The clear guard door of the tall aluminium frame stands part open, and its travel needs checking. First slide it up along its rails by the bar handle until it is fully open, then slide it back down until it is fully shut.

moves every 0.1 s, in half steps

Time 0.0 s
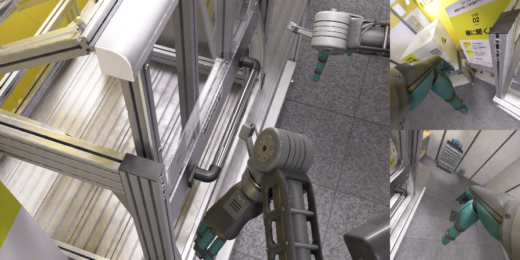C556 R577740457498600500560501580096t515488623i521606624m504606625r487607622e651700414 L510725343501600504578497563096t515512623i521394624m504394625r487393622e538693268

Rt500501500i500499500m500499500r500499500
R491508502503492500500t500503501i500498501r500498500
R477518504505482503500t500511503i500493502m500494500r500496500
R460532505510468505500t500503501i500497501m500496500
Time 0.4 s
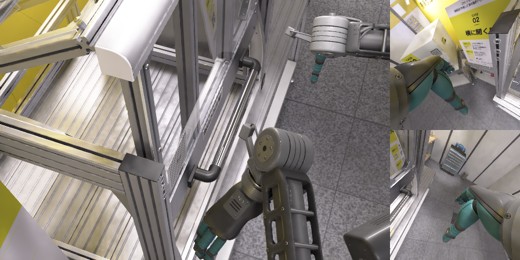C556 R574742458496600503553500585092t515494625i521601626m504602625r487603622e651700415 L510725343501600504578497563096t515512623i521394624m504394625r487393622e538693268

R447540505514458507500i500498500m500499500r500499500
R441548505516452507500t500501500i500499500m500499500r500496500
R436556504519446510500t500513502i500493501m500496500r500494500
R437562503520444512500t500503500i500496500m500495500
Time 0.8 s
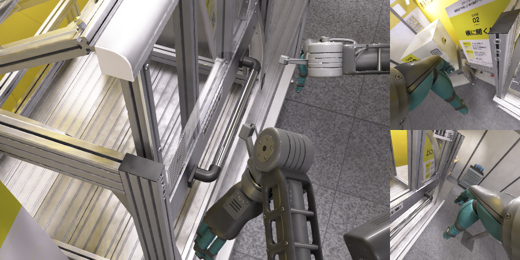C556 R561752459489599512521490597082t515501626i521596626m504599625r488598622e652706419 L510725343501600504578497563096t515512623i521394624m504394625r487393622e538693268

R442562499523444512500t500500499m500495500r500495500
R451564497524444513500t500497498i500499499m500495500r500495500e531548521
R457566492524444513500t500502499i500497499m500495500r500495500e534548516
R463570487526446515500t500503500i500496500m500495500r500495500e539542509
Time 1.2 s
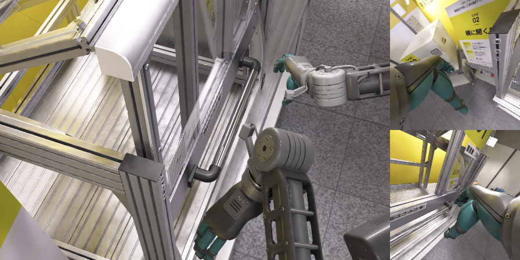C556 R551765459475594521484474595078t515500624i521593625m504593625r488592622e658716424 L510725343501600504578496563096t515512623i521394624m504394625r487393622e538693268

R470572483527446516500t500506500i500495500m500495500r500495500e538536502
R476574478528448518500i500494500m500495500r500495500e536530499
R480576473530450520500t500505500i500495500m500495500r500495500
R480578467530452520500t500504500i500495500m500495500r500495500
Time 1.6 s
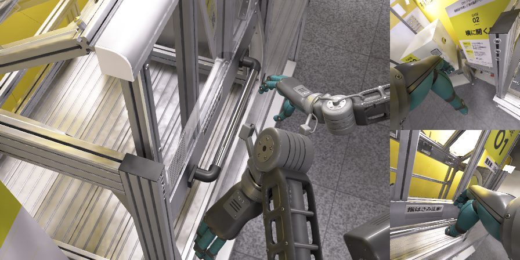C556 R545780455455585527457452577065t515506624i521586625m504586625r488585622e664723425 L510725343501600504578496563096t515512623i521394624m504394625r487393622e538693268

R477574464531456518500t500504500i500495500m500495500
R474572459533460517500t500504500
R466572450534460518500t500504500m500499500
R461572444535462520500t500510500i500494500m500497500
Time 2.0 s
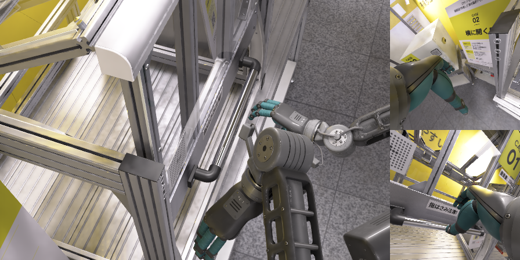C556 R538794446437572530445432549056t515511625i521582625m504583625r488583622e664736430 L510725343501600504578496563096t515512623i521394624m504394625r487393622e538693268

R457570442534464518500t500503500i500498500m500499500
R456562445531470518500t500498500i500502500
R464550454526476515500m500501500
R477534467517484511500i500502500
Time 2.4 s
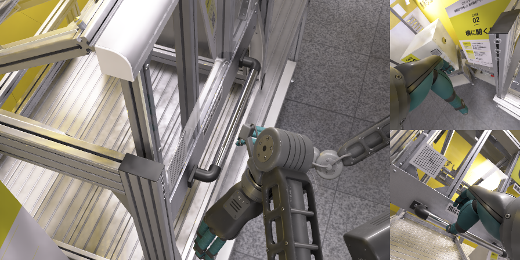C556 R530806436424558529447419523055t515512625i521582625m504582625r488583622e656751436 L510725343501600504578497563096t515512623i521394624m504394625r487393622e538693268

R489518483511492507500t500499500
hold
hold
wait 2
R497502503
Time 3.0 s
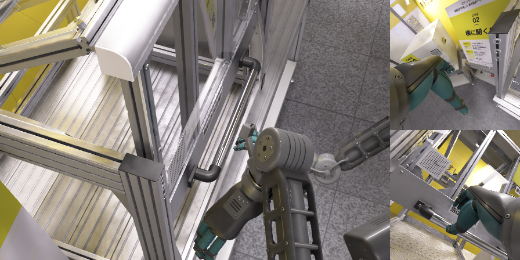C556 R529807434422556529448417519056t515511625i521582625m504582625r488583622e654755437 L510725343501600504578497563096t515512623i521394624m504394625r487393622e538693268

R481518508
R462534517500502500500
R446546522
R438548523t500505500i500495500m500495500r500495500
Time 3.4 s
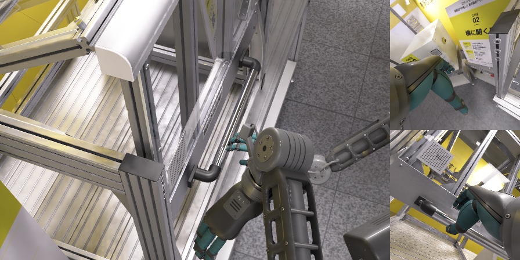C556 R522813437422556530448417520056t515511625i521582625m504582625r488583622e649762439 L510725343501600504578497563096t515512623i521394624m504394625r487393622e538693268

R440544522
R446538520t500510500i500490500m500490500r500490500
R457530518t500511500i500488500m500488500r500488500
R466524513t500511500i500488500m500488500r500488500
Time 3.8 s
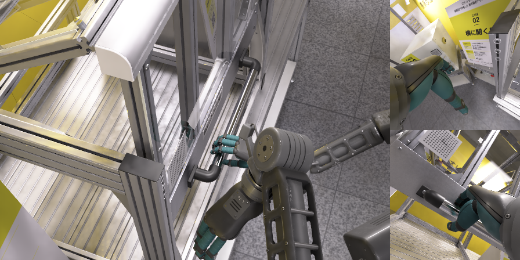C556 R511821442422556530448417520035t515521625i521571625m504571625r488572622e640774439 L510725343501600504578497563096t515512623i521394624m504394625r487393622e538693268

R476518509t500511500i500488500m500488500r500488500
R484514506t500511500i500495500m500495500r500495500
R493506504t500504500i500494500m500495500r500494500
R496502501t500502500i500499500m500499500r500497500
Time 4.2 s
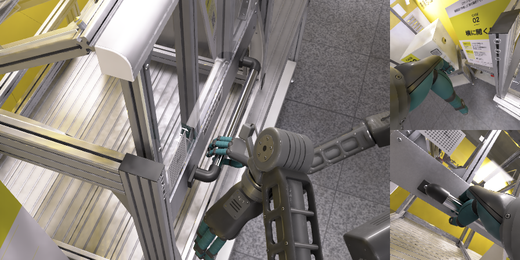C556 R508824443422556530448417520013t515533625i521561626m504561626r488561622e637777438 L510725343501600504578497563096t515512623i521394624m504394625r487393622e538693268

Rt500506498i500495499m500497499
R500500500t501513496i500492497m500496498r500494500
Rt502517494i499489497m500494498r500494500
R500494500t503522490i499487495m500492497
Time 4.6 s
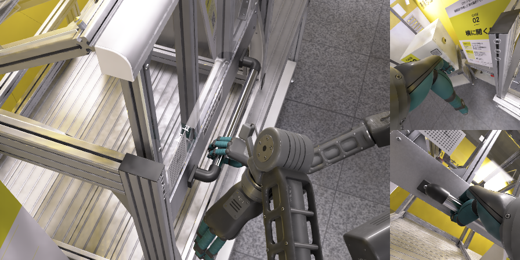C556 R507824443422556530448417520000t516544621i521555624m504556624r487555622e637777438 L510725343501600504578497563096t515512623i521394624m504394625r487393622e538693268

R498486501t503522488i499485493m500493497
R496470501t503521489i499483493m501494498r500498500
R491450505
R485424507501500504500t504522488
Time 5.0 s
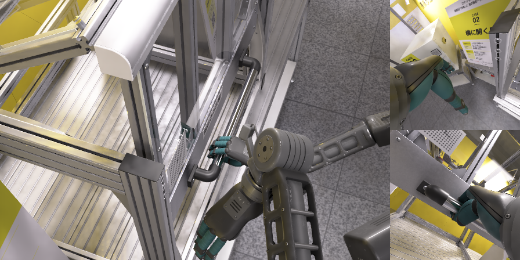C556 R507822443423557530447418520000t515544621i521552624m505550622r488552622e637776439 L510725343501600504578497563096t515512623i521394624m504394625r487393622e538693268

R481402508502500506500t504524487i499486493m500497498
R481376508502500506500t504526487
R479372510501500504500
R476376509503500503500m500498499
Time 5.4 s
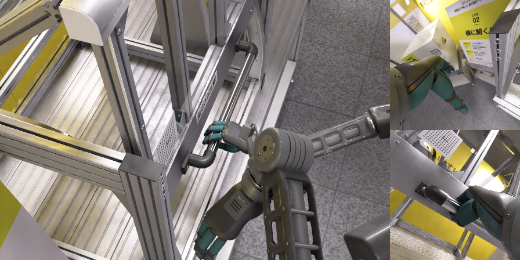C556 R503802445421552531451415519000t516543621i524551623m505549622r488552622e638771440 L510725343501600504578497563096t515512623i521394624m504394625r487393622e538693268

R476386509501500502500i496488494e498474504
R474394509501498502500t503523488i496487493e491476505
R471394512503498503500t503524488i496485493m500497499r500499500e483482504
R463392515e477490504
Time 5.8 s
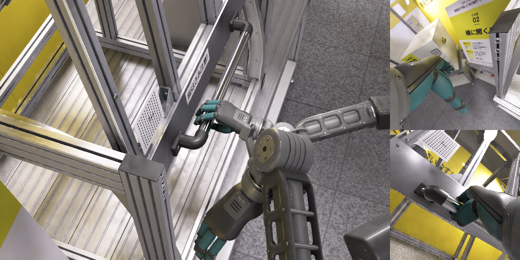C556 R497781447420551531453414518000t516544621i525550623m505549622r488552622e637767440 L510725343501600504578496563096t515512623i521394624m504394625r487393622e538693268

R456390516501500504500i495488495e464492504
R446394520501500504500
R437400524503500503500i495488494
R426412531501500502500i497487493
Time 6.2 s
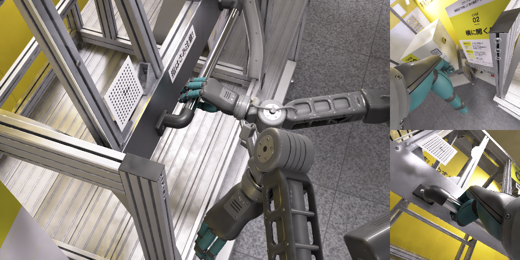C556 R487762451418548532456412517000t515544621i521551624m505548622r488551622e627767441 L510725343501600504578497563096t515512623i521394624m504394625r487393622e538693268

R416424534501500502500i499485493r500499500
R404438539t505526487i501485493
R397456540500500500500m500497498e395488481
R393468541501500502500e389482474
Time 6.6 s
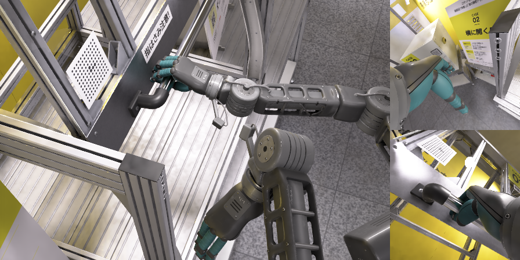C556 R469750458417546532457411517000t515545621i524549623m504549622r488550622e608767439 L510725343501600504578497563096t515512623i521394624m504394625r487393622e538693268

R394476539m500496498r500499500e391484464
R402486539500500500500i495490495e394486458
R415492533
R433494526500500500500i497488494
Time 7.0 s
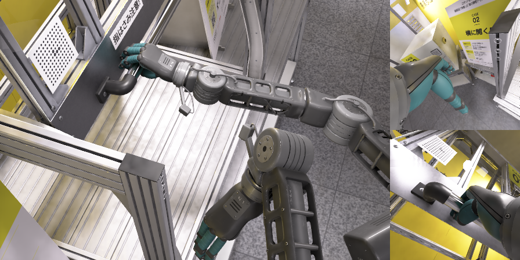C556 R450747465416544532459410516000t512548620i519549623m503550623r488549622e587766431 L510725343501600504578497563096t515512623i521394624m504394625r487393622e538693268

R447494524i500486493m501494497
R457496520
R463496515
R471496512i497489494
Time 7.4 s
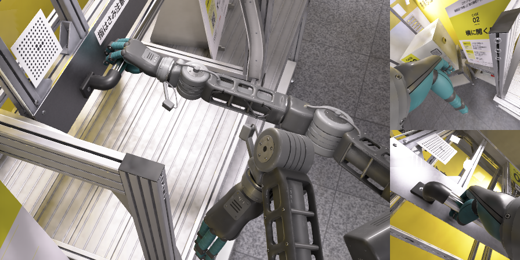C556 R441746469416543532460410516000t514548620i523546623m504550623r488549622e575764422 L510725343501600504578497563096t515512623i521394624m504394625r487393622e538693268

R478496508
hold
R493496504
hold
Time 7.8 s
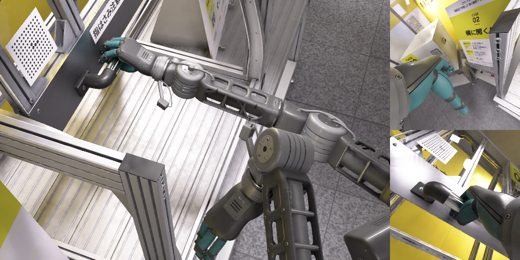C556 R439747470416543532460410516000t513548620i523546623m504550623r488549622e571764419 L510725343501600504578497563096t515512623i521394624m504394625r487393622e538693268

hold
R512494495
R531494490
R551498480
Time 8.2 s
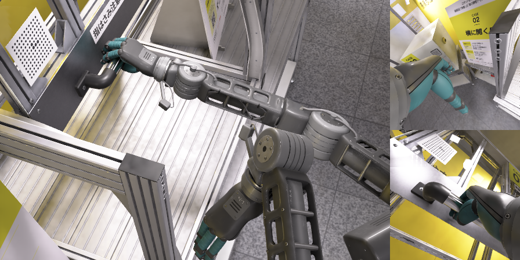C556 R441747469416543533460410516000t514548620i523547623m504550623r488549622e575765422 L510725343501600504578497563096t515512623i521394624m504394625r487393622e538693268

R569496473499500496500
R590498464498498494500
R604506459498498494500e625490565
R610514457498498494500t505522489e626494553
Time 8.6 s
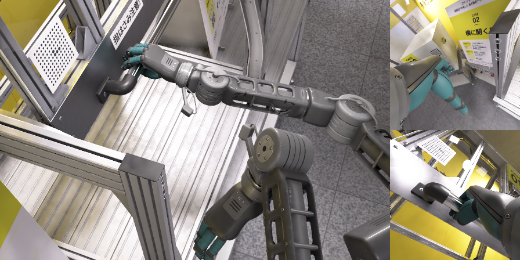C556 R456747463417544533459410516000t514548620i523548623m504550623r488549622e594766434 L510725343501600504578496563096t515512623i521394624m504394625r487393622e538693268

R610524457e620498540
R606536458498498494500e614500530
R601550459498498494500i496486493r500499500e609500521
R596566461498498494500m501493497e600502513
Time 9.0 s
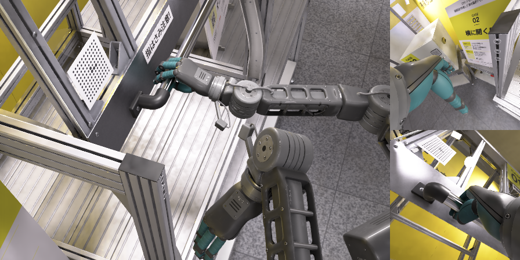C556 R476753456417546532457411517000t514549620i523549623m504551623r488549622e616767440 L510725343501600504578496563096t515512623i521394624m504394625r487393622e538693268

R588580465e592502506
R578596468498498494500e579504501
R568606472498498494500i496484492e564504498
R557616475499500493500e550504497
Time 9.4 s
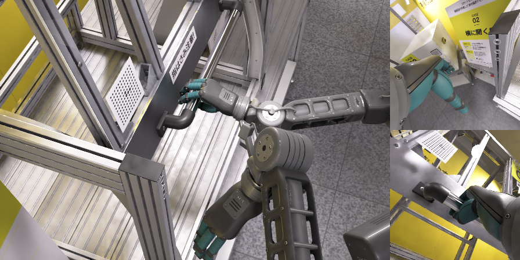C556 R490768450418548532455412518000t514550620i523550624m504551624r488548622e631768441 L510725343501600505578497563096t515512623i521394624m504394625r487393622e538693268

R550624479499500493500t505520489e539508496
R544628481496498493500e527512495
R540632482496498493500i498482491e517514496
R537632485
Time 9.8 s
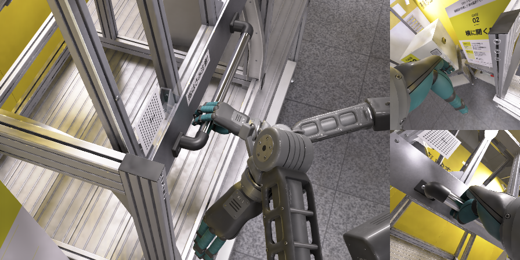C556 R497789447420551531452414519000t513550620i521550624m504551624r488548622e636770440 L510725343501600504578496563096t515512623i521394624m504394625r487393622e538693268

R534632484499498493500
R532632486
R532632486498500494500
R534632484498500494500
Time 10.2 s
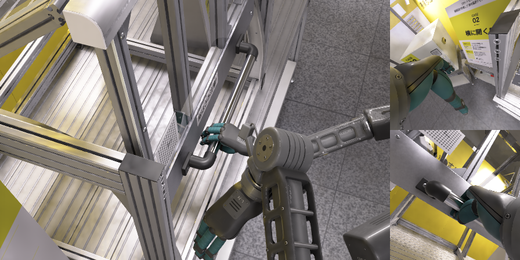C556 R502812446421554531450416520000t513550620i520550624m504551624r488548622e636775439 L510725343501600504578497563096t515512623i521394624m504394625r487393622e538693268

R534632484496500493500
R534632484e488540489
R534630484498500494500
R535628483499498493500m501492496
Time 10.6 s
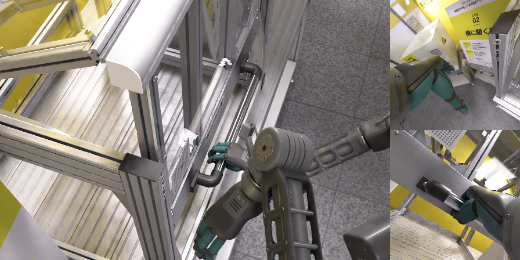C556 R507834444423557530447418521000t513550620i520550624m504551624r488548622e634783437 L510725343501600504578497563096t515512623i521394624m504394625r487393622e538693268

R535628483498498491500t506520489
R533622483
R531612484498500494500
R527598485
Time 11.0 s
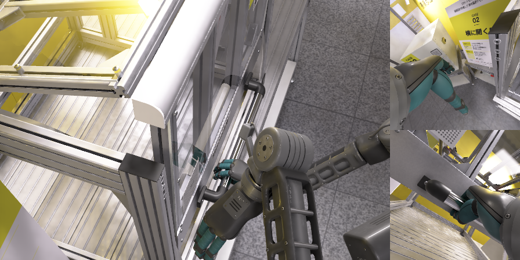C556 R511856442425560529444420522000t513550620i520550624m504551624r488548622e631792433 L510725343501600504578497563096t515512623i521394624m504394625r487393622e538693268

R524584488499500496500t505520489
R521572488i499483491e484528484
R519566489498498494500
R517560489
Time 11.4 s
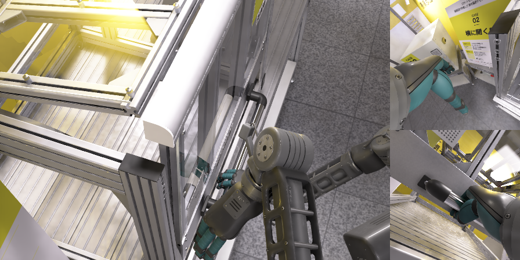C556 R514868441426561529443421522000t513550620i521549624m504551624r488548622e628798430 L510725343501600504578497563096t515512623i521394624m504394625r487393622e538693268

R515558490
R515556490497500497500
R515558490t506521488i499485493
R516562491499500496500
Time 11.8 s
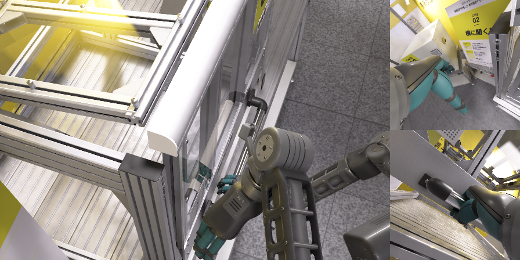C556 R514877441427562528442422523000t513550620i520549624m504551624r488548622e626802427 L510725343501600504578497563096t515512623i521394624m504394625r487393622e538693268

R517564489
R519566489t507522488i500483492m501491496r501495497
R519566489499498496500
R518566487
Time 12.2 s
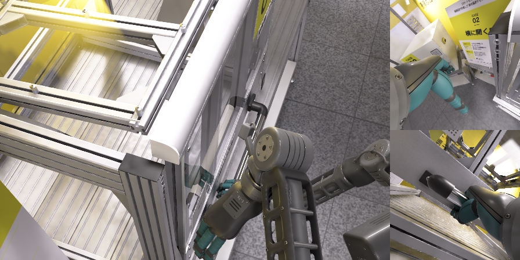C556 R514885441428564528441423523000t512550620i520551624m503551624r488545620e622807424 L510725343501600504578497563096t515512623i521394624m504394625r487393622e538693268

R517564489r500499500
R515562490499500498500
R514558491
R512554490r500499500
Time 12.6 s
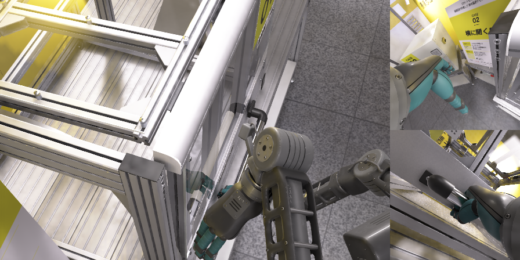C556 R514895441429565528439424524000t512550620i520550624m503551624r488544620e618812419 L510725343501600504578497563096t515512623i521394624m504394625r487393622e538693268

R511548491502498499500
R511540491
R511530491
R511520491
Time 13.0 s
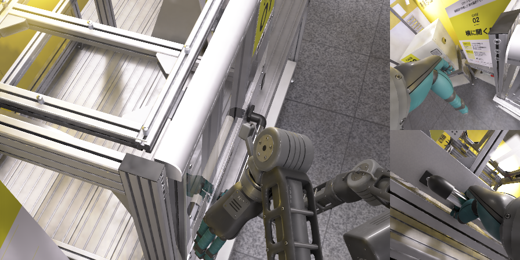C556 R514901441430566527439424523000t512550620i520550624m503552624r488543620e614816414 L510725343501600504578497563096t515512623i521394624m504394625r487393622e538693268

hold
Ri500484492
hold
R509504495t507521488
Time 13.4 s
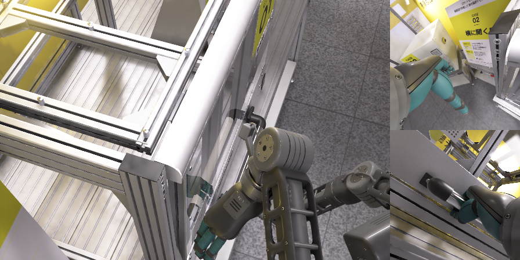C556 R515902441430565528439424523000t512550620i520549624m503552624r488543620e614816413 L510725343501600504578497563096t515512623i521394624m504394625r487393622e538693268

R510498494t505511494i500492496m501497498r499506501
R513492494t504497500i500501499m500502499r499511502
R518490493t502473504i501519501m499520502r499526503
R522490492t502483504i500510501m500508501r500512501
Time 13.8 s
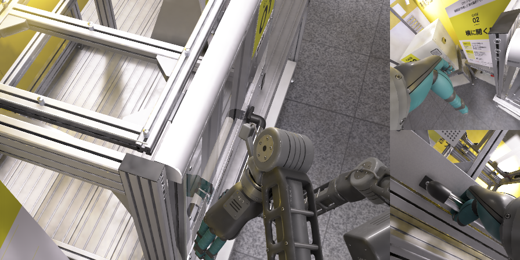C556 R517900440430566528439424523009t514537623i521559625m503563626r487562623e616815415 L510725343501600504578497563096t515512623i521394624m504394625r487393622e538693268

R522488492t503474504i500518501m501514501r501515499
R520486493t501480501i500518501m501514500r501515499
R519482492i500516500m501515500
R525478489t499500500i500501500m500501500r500501500
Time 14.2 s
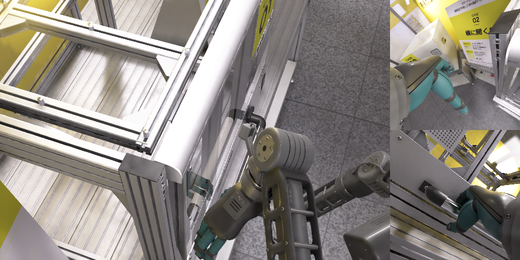C556 R521897438430565527439424523048t515515625i521579626m504578626r488577622e621812419 L510725343501600504578497563096t515512623i521394624m504394625r487393622e538693268

R538468486t500496500i500504500m500506500r500506500
R547456484m500504500r500505500
R559446479t500487500i500512500m500513500r500513500e553448541
R565440474498500501500t500496500i500503500m500503500r500504500
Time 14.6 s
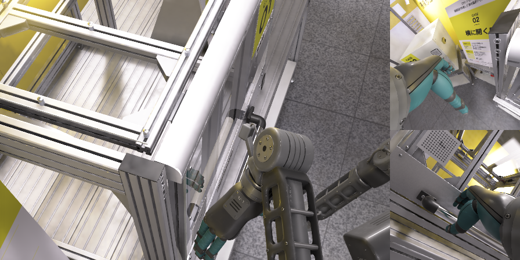C556 R531887434430566528439425523062t515508625i521585626m504585626r488586622e631805426 L510725343501600504578496563096t515512623i521394624m504394625r487393622e538693268

R570438475t500488500i500512500m500512500r500513500
R567438474t500494500i500506500m500506500r500506500
R557446478t500486499i499512500m500515499r500514500
R544458484m500510499
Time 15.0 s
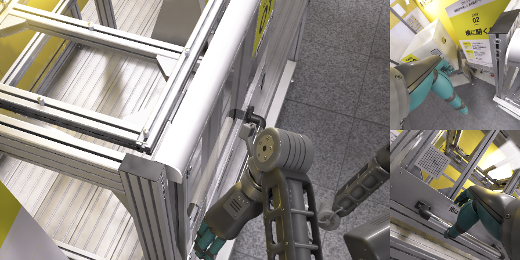C556 R544876429430566527439425524086t515496625i521597626m504598626r488599622e642792432 L510725343501600504578496563096t515512623i521394624m504394625r487393622e538693268

R524478491i500507499
R507492496
hold
hold
